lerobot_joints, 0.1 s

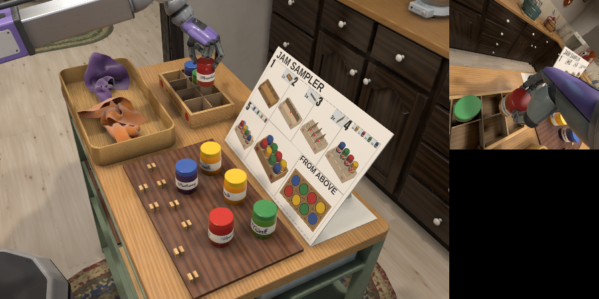R joints 20 99 239 -24 -71 43, 788 -330 170, 0 0 -100, 50 -87 0, 45, tips 15 15 122, 24 75 123, 7 75 123, -8 28 65, -17 31 56. Torso joints 640. Base. Camera 14 -1176 769, 55 55 -63, 71 -70 2
{"j1.pos": 19.8, "j2.pos": 98.9, "j3.pos": 239.1, "j4.pos": -24.5, "j5.pos": -70.7, "j6.pos": 42.5, "grip.pos": 48, "thumb_x.pos": 15.0, "thumb_y.pos": 15.1, "thumb_z.pos": 122.1, "index_x.pos": 24.3, "index_y.pos": 75.1, "index_z.pos": 123.2, "middle_x.pos": 6.5, "middle_y.pos": 74.8, "middle_z.pos": 122.8, "ring_x.pos": -8.0, "ring_y.pos": 28.2, "ring_z.pos": 64.5, "little_x.pos": -16.6, "little_y.pos": 31.3, "little_z.pos": 56.3, "t1.pos": 640.2, "forward.pos": 0.0, "left.pos": 0.0, "turn_left.pos": 0.0}

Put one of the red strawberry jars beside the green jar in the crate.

{"j1.pos": 18.0, "j2.pos": 98.6, "j3.pos": 255.7, "j4.pos": -25.2, "j5.pos": -70.9, "j6.pos": 44.3, "grip.pos": 32, "thumb_x.pos": 17.1, "thumb_y.pos": 37.7, "thumb_z.pos": 116.5, "index_x.pos": 22.7, "index_y.pos": 63.3, "index_z.pos": 121.0, "middle_x.pos": 6.0, "middle_y.pos": 63.0, "middle_z.pos": 119.6, "ring_x.pos": -8.1, "ring_y.pos": 28.8, "ring_z.pos": 62.7, "little_x.pos": -16.6, "little_y.pos": 31.1, "little_z.pos": 57.8, "t1.pos": 640.3, "forward.pos": 0.0, "left.pos": 0.1, "turn_left.pos": 0.0}
